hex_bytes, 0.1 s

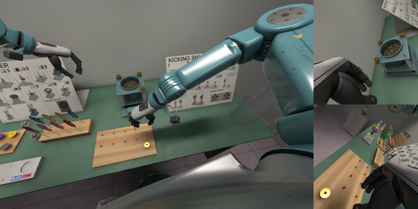R -57 414 208, 0 100 0, -100 0 -9, 36, tips 15 21 124, 21 72 125, 4 72 125. L -358 279 383, 0 100 0, -57 0 -82, 19, tips 15 -30 125, 21 -64 126, 4 -64 125. Base. Head -19 53. Camera 532, 0 80 60, 100 0 0

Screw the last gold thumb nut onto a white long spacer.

8847FA8468037F474DA01800800800800800800800800800800800800800800800CBF800800800800800800800800800800800800800800
